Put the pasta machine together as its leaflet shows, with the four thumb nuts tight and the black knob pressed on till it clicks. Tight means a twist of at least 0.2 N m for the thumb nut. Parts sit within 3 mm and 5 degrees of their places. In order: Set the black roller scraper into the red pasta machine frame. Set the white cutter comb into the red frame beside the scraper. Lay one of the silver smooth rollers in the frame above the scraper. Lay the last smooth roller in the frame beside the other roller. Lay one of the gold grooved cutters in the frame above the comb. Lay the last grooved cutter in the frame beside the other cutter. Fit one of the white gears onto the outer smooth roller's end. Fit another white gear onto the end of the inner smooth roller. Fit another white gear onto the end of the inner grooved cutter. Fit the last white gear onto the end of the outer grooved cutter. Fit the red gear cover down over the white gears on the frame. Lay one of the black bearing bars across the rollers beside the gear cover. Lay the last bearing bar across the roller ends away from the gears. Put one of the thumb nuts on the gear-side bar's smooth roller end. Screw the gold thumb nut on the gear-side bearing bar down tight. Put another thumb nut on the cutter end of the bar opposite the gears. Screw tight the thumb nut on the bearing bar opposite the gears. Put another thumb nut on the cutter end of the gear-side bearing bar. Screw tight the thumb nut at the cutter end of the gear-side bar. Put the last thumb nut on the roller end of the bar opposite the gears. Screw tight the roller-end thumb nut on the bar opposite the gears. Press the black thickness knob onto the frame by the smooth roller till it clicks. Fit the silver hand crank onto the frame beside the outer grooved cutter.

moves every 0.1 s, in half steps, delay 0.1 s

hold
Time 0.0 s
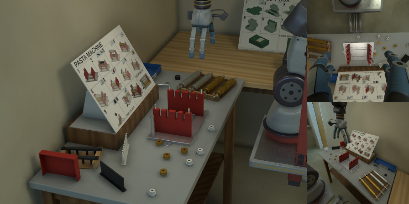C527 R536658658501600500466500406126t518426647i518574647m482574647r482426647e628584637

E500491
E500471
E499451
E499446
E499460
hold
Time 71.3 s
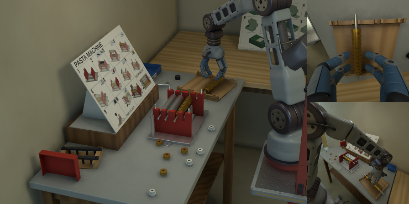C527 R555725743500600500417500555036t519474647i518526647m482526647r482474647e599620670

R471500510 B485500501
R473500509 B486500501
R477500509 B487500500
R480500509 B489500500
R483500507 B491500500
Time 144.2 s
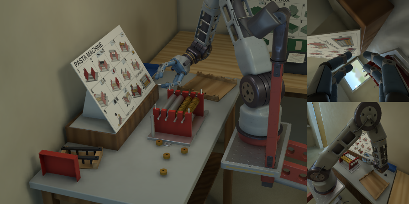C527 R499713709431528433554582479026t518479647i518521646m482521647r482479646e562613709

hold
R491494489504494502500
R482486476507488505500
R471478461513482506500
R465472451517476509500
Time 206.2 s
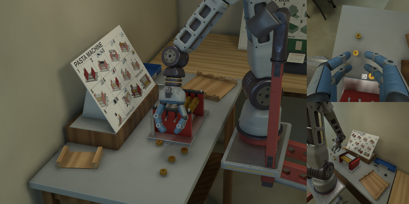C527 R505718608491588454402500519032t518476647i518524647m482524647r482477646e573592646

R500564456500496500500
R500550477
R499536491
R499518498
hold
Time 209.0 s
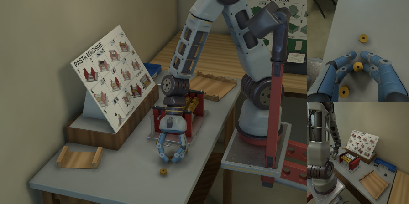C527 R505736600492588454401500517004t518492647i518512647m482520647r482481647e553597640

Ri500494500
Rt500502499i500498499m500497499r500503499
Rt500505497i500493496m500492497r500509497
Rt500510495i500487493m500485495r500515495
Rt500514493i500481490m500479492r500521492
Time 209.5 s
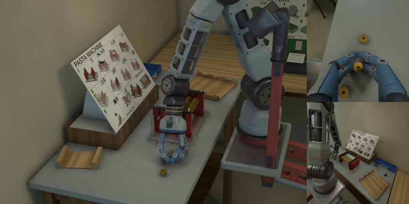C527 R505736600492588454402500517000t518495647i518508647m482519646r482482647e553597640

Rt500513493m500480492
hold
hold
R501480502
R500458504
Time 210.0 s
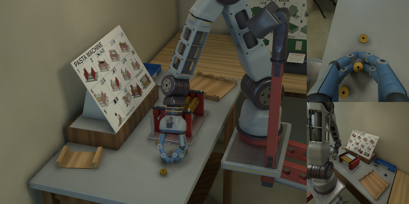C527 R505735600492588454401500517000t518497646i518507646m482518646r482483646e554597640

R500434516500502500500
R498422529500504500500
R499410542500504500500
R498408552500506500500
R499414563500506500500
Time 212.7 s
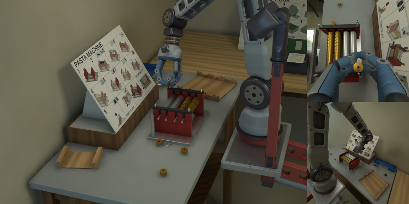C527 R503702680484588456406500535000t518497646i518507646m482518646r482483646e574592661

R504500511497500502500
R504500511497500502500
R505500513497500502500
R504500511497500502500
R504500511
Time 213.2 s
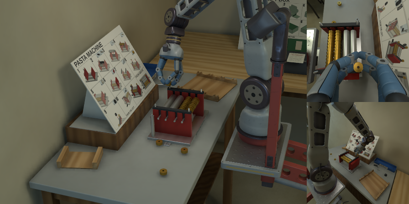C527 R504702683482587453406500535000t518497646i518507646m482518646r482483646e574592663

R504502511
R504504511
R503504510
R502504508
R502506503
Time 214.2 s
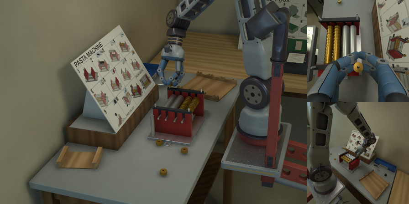C527 R505705686482586453406500535000t518497646i518507646m482518646r482484646e572593666

R500512500r500519492
R500498500
hold
hold
hold
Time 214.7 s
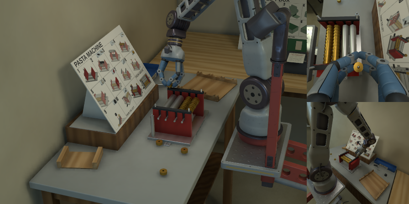C527 R505706686482586453406500535000t518497646i518507646m482518646r482484646e572593666

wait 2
Rt500510495i500483492m500482493r500518493
Rt500500498i500494496m500489496r500510496
Rt500487500i500508499m500499499r500500499
Rt500483501i500514501m500503500r500496500
Rr500495500
Rm500502500
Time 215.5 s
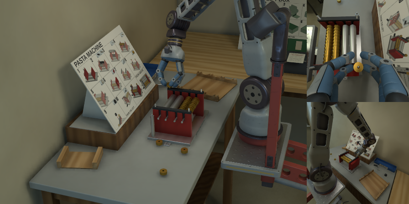C527 R505705686482586453406500535021t518481647i518518646m482521646r482480646e572593666

Rt500498500r500498500
hold
R497500490502500499500r500501500
R489500469505500497500
R502500467507498496500m500499500
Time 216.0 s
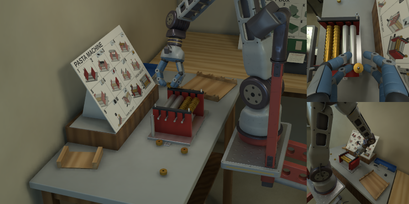C527 R504705684483587454406500535026t518479647i518521647m482522646r482479646e572593664

R538500490
R548500532
R519500574
R477502573m500482497
R437502515m500488497
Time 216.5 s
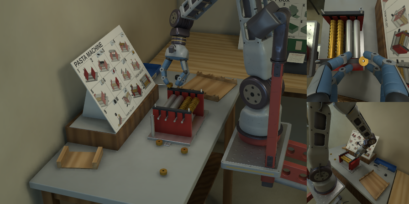C527 R509705691484588455406500534026t518479647i518521647m482526647r482479646e574593664

R436500449m500497499
R474500411m500501500
R520498422m500502501r500511499
R565500485r500509499
R566500550r500503500
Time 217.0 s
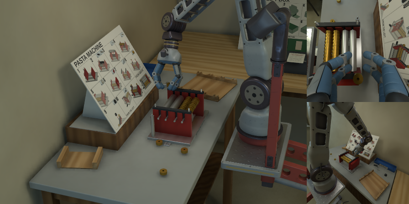C527 R506705680484588456406500534026t518479647i518521647m482521646r482479647e575592661

R525500587
R480502578m500484497r500499500
R437502515m500488497
R434500450m500497499
R474500411
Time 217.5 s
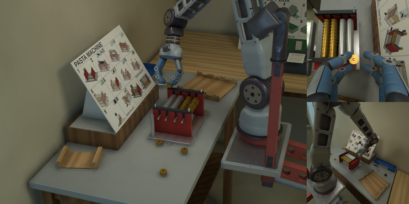C527 R501706689485588456406501533026t518479647i518521647m482520646r482468648e569594667

R520500422r500512499
R564500486r500510498
R566500550r500503499
R525500587
R479502576m500485497r500499500
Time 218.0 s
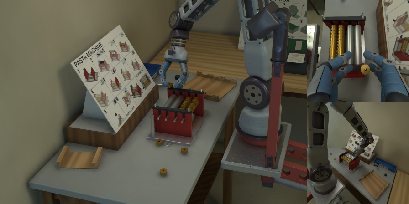C527 R510705689484588455406500534026t518479647i518521647m482530648r482480646e574593665

R437502515m500488498
R434500450m500497500
R474500411
R520500419m500501500r500511499
R565500485m500501500r500510499
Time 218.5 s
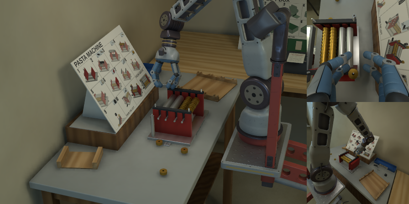C527 R502706679485588456406501534026t518479647i518521647m482520647r482476647e572593662

R566500550r500503500
R525500587
R480502578m500484497
R437500515m500488497
R434500450m500497499
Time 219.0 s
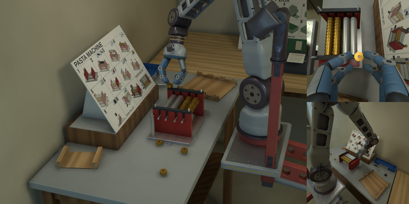C527 R504706692484588455406500534026t518479647i518521647m482521646r482479647e569594668

R474500411
R519500420m500501501
R564500486r500510498
R566500550r500503499
R525500587
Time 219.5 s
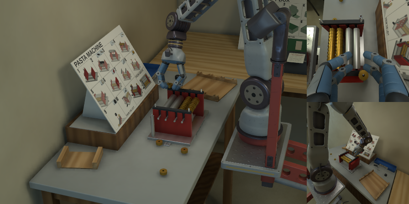C527 R509705683484588456406500534026t518479647i518521647m482535650r482480647e575592662

R479504576m500484496r500499500
R437502515m500488497
R434500450m500497499
R474500411
R520502422m500501501r500512499
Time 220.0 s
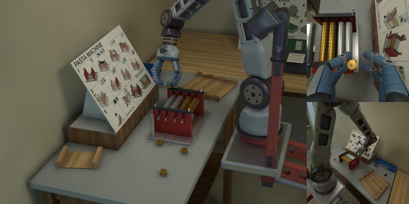C527 R501706687485588456406501534026t518479647i518521647m482520646r482466648e569594667

R565500485
R566500550r500503499
R525500587
R479502576m500484496
R436500513m500489497r500499500
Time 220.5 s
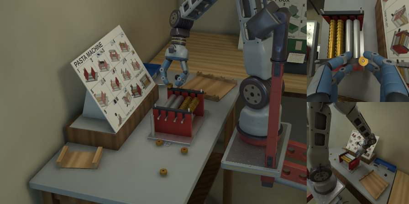C527 R509706691484588455406500534026t518479647i518521647m482526648r482480646e574593665

R434500450m500497499
R475500413m500501500
R520502422r500512499
R565500485r500510499
R566500550r500503500
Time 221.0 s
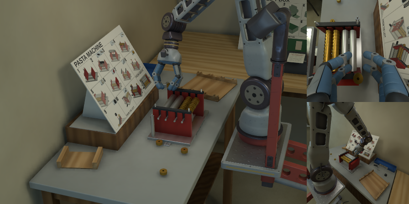C527 R504706679485588456406501534026t518479647i518521647m482521646r482478647e572593663

R525500587
R479502576m500484497r500499500
R436502513m500488498
R434500450m500497500
R475500413
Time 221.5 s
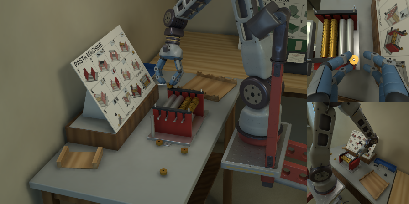C527 R501706689485588455406501533026t518479647i518521647m482520646r482468648e568594667

R521500424r500512498
R565500485r500510498
R565500548r500503500
R525500587
R478502579m500484497r500499500
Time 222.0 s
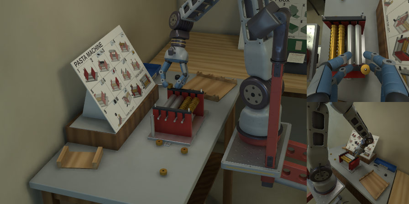C527 R509706686484588456406500534026t518479647i518521647m482536649r482479647e575592662

R437502515m500488497
R434500450m500497499
R474500411
R521500424r500512499
R565500485r500510499
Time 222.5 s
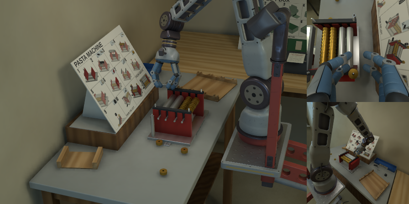C527 R502706680485588456406501534026t518479647i518521647m482520646r482476647e572593663

R562500540r500503500
R514500561
R484502557m500485497
R485502530m500484497
R493500508m500496499
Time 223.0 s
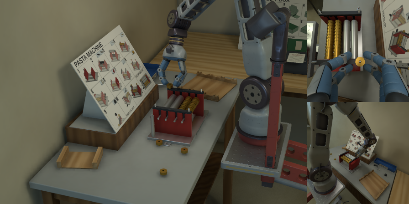C527 R507706690484588455406500534026t518479647i518521647m482521646r482479647e572593666

Rm500501500
hold
R498502492508500498500
R493502479521500493500
R490502471531500489500
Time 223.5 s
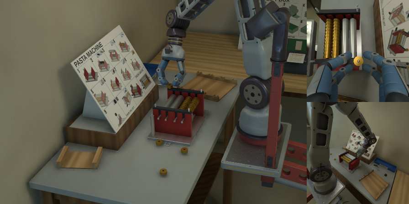C527 R506706688487591461406500534026t518479647i518521647m482521646r482479647e573593664

R491502475534500487500
R493504483534502487500
R496504489535502489500
R496504493533500490500
R497502495527500491500
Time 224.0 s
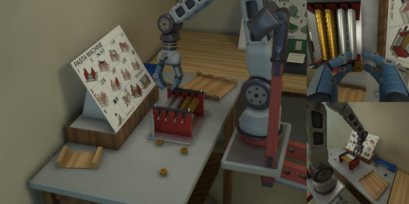C527 R505708685497600491406500534026t518479647i518521647m482522646r482479647e576591656

R497504495519500494500
hold
hold
hold
Rt500507500i500495500m500496501r500506499
Rt500508500i500494499m500492498r500508498
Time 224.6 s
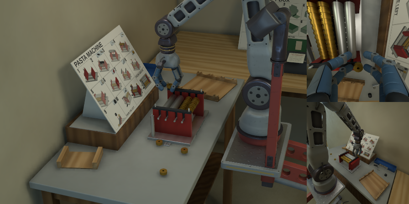C527 R505708685500600500406500534026t518479647i518521647m482522646r482479647e576591655

Rt500508500i500494499m500492498r500508498
Rt500509498i500494498m500492497r500504500
Rt500510498i500494499r500508498
Rt500508498i500494499r500508497
Ri500495499
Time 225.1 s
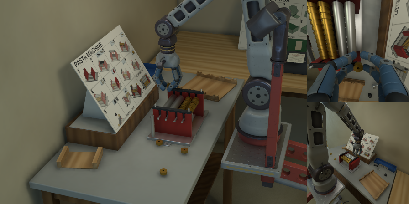C527 R505708685500600500406500534001t518494645i518511645m482519646r482482647e576591655

Rt500502499i500494499
Ri500494498
Ri500494498
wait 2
R498500501500506500500t500500502i500500502m500501500r500499500
R498500501500512500500t500501502i500499502r500499500
R498500501500514500500i500497501
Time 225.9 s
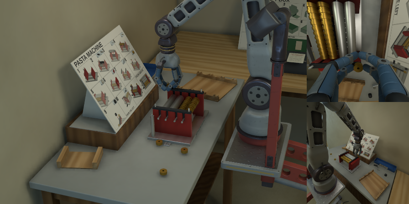C527 R504708685500600500407500537000t518495646i518509646m482520646r482481647e576591655

R498500501500514500500t500501499i500498499m500498499r500502499
R497500502500518500500t500507496i500489494m500488496r500512496
R497500502500524500500t500516491i500477487m500476490r500524490
R497500502500530500500t500524485i500467478m500465482r500536481
R498498504500534500500t500524484i500466476m500463480r500537479
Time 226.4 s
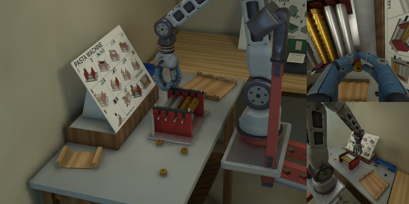C527 R504708685500600500413500550000t518496646i518507646m482519646r482482646e576591655

R496498505500536500500
R496498505500536500500t500523485i500466477
R495498503500536500500m500464480
R495498503500536500500
R496498505500536500500
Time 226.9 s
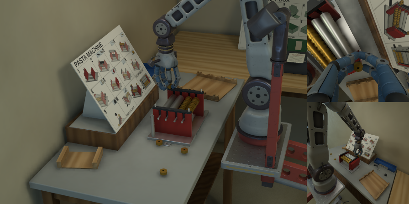C527 R503708686500600500433500574000t518497645i518507645m482517646r482483646e574592656

R498500504500536500500r500535480
R499500505500536500500
R499498505500536500500
R499498505500536500500
R499500505500536500500
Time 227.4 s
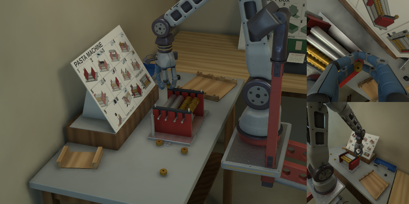C527 R502708688500600500463500593000t518497645i518507645m482517646r482484646e573592656

R499500505500536500500
R499498505500536500500
R499498505500538500500
R499500505500538500500
R500500507500536500500
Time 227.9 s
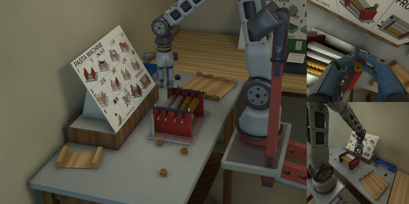C527 R502708689500600500492500600000t518497645i518507645m482517646r482484646e573592657

R501498506500534500500
R500498504500528500500
R499500503500520500500
R499500503500514500500
R501500502500512500500
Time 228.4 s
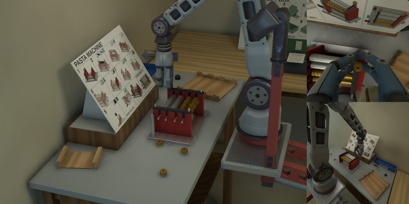C527 R502708690500600500519500598000t518497645i518507645m482517646r482484646e572592657

R501500502500514500500
R501500502500514500500
R501500502500514500500
R501500502500514500500
R501500502500514500500
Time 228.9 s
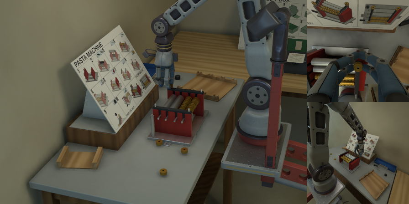C527 R502708691500600500529500596000t518497645i518507645m482517646r482483646e572592657

R501500502500514500500
R501500502500514500500
R501500502500514500500
R501500502500514500500
R500500500500498500500
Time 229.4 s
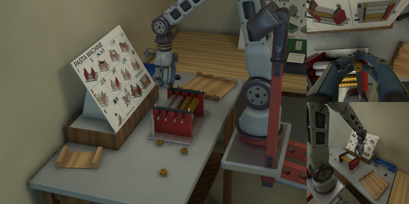C527 R502708691500600500539500592000t518497645i518507645m482517646r482483646e572592658

hold
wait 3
R500498500i500467477m500466481
Rt500513491i500477485m500474487r500526487
Rt500494499i500499497m500492497r500508497
R500496500t500482501i500515501m500505501r500495501
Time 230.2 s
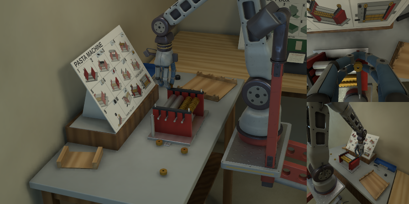C527 R502708691500600500537500593000t518495645i518506644m482518646r482483646e572592657

R500480496500500500500t500481502i500518502m500507501r500493501
R500462488498496501500m500507501r500493501
R500458463498486504500m500504500
R497462439498476508500t500499500m500501500r500499500
R498470420497468511500m500499500
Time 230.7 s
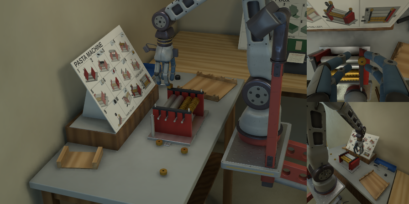C527 R502701686498600499531502595031t518476647i518523646m482525647r482476647e577591655

R498476411495464512500
R497486410493462511500
R496494408493462511500
R496504408493462511500
R496510408494462513500
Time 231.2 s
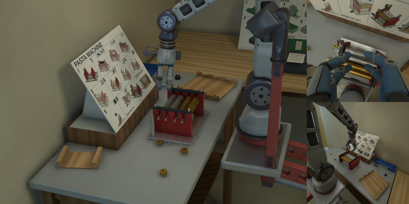C527 R501697660489599492495507600031t518476647i518524646m482524647r482476647e590590649

R497514410494462513500
R497516407493464511500
R496520408493464511500
R496522408494462513500
R496522408494462513500
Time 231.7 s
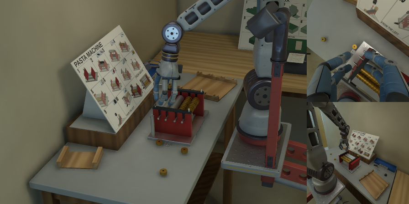C527 R499701636482597482461510592031t518476647i518524646m482524647r482476647e591590649

R496522408493462511500
R494524409493462511500
R494526409494462513500
R495530411494462513500
R496532412493462511500
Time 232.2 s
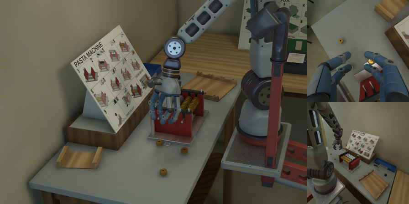C527 R498707614480594473434508575031t518476647i518524646m482524647r482476647e585590648

R495536415493464511500
R493540416494464513500
R494546418494462513500
R495552422494462513500
R494556434494468510500
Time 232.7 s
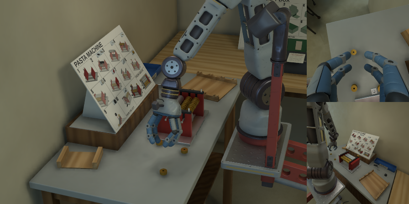C527 R497718590482590460411502546031t518476647i518524646m482524647r482476647e568593640

R496558449495476507500
R496550470498486504500
R498538489
R499520498
R500508500
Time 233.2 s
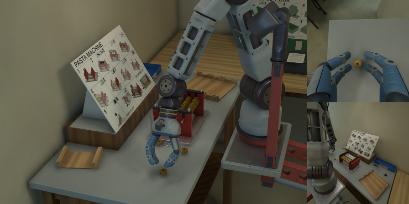C527 R497729583484589456406500535031t518476647i518524646m482524647r482476647e558596634

hold
hold
R498500501 B499500500
R493500504 B497500500
R487500505 B494500500
R481500506 B490501500
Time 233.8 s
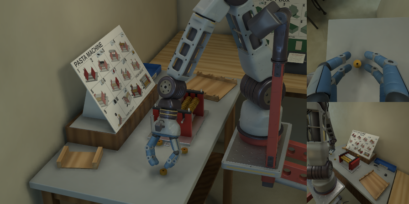C527 R497729583484588456406500535031t518476647i518524646m482524647r482476647e557597633

R479500507 B488501500
R475500509 B486500500
R474500510 B486499500
R477500508 B486500500
R479500507 B488501500
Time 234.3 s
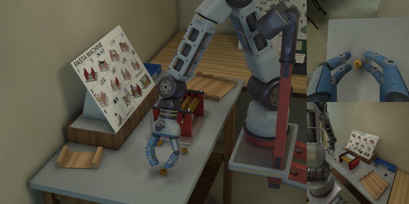C527 R497729583484588456406500535031t518476647i518524646m482524647r482476647e559598632

R482500505 B491500500
R489500504 B494500500
hold
hold
R498500501
